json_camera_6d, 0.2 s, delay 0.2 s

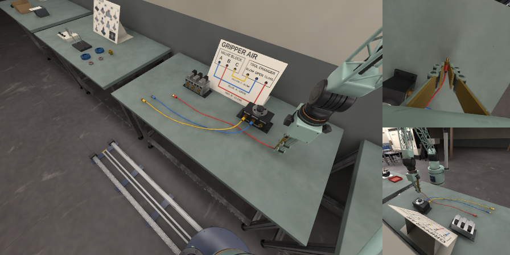R 428 100 740, 1 58 81, -49 71 -50, 14. Base. Camera 730, 0 -58 -82
{"arm": {"position": [0.428, 0.100, 0.740], "rotation": [0.869, 0.399, -0.292, -0.494, 0.709, -0.503], "gripper": 0.014}, "base": [0.000, 0.000, 0.000]}

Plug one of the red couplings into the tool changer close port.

{"arm": {"position": [0.393, 0.066, 0.765], "rotation": [0.999, -0.041, 0.030, 0.051, 0.815, -0.577], "gripper": 0.000}, "base": [0.000, 0.000, 0.000]}
